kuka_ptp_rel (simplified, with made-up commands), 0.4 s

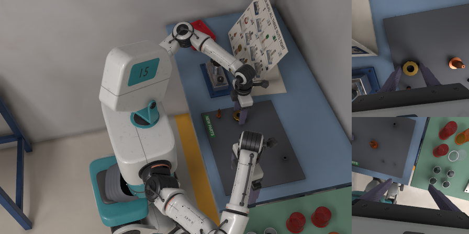R joints 137 66 -98 116 124 -112 56, 320 -300 173, 0 0 -100, 0 -100 0, 128. L joints 111 20 -106 87 -70 83 56, 482 71 16, 0 0 -100, -12 -99 0, 64. Torso joints 206. Base. Camera -43 -844 1425, 15 57 -81, 95 -32 -4

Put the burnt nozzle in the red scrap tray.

L: PTP_REL {A1 4.55, A2 4.75, A3 2.45, A4 0.18, A5 2.86, A6 6.04, A7 -3.47}
L: GRIP(36.0)
